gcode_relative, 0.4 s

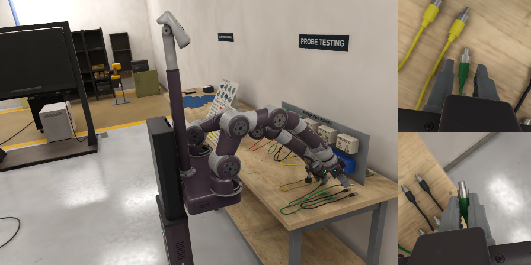R 604 -233 134, 49 -24 -84, -44 -90 -1, 13. L 640 -35 36, 50 19 -84, 35 -94 -1, 28. Base. Camera -271 -1154 867, 23 91 -35, 95 -28 -10

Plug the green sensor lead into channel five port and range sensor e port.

T1 G91 G1 X0.0 Y0.0 Z0.0 A0.0 B0.0 C0.0 S0.0
T2 G91 G1 X2.6 Y1.2 Z-12.8
